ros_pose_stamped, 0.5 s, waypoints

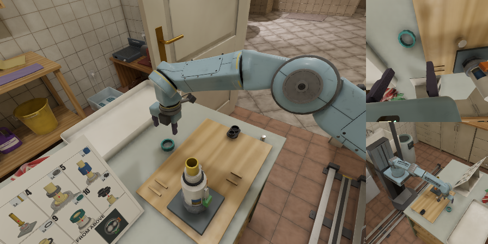R 752 -13 141, -1 5 -100, -100 -6 0, 72. Camera 411 306 603, 50 -54 -68, -79 -61 -9
pose: {position: {x: 0.7517, y: -0.0130, z: 0.1408}, orientation: {x: -0.729, y: 0.684, z: 0.017, w: 0.015}}
gripper: {position: 0.0720}

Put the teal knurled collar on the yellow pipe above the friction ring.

pose: {position: {x: 0.7828, y: -0.0295, z: 0.0548}, orientation: {x: -0.731, y: 0.683, z: 0.001, w: 0.003}}
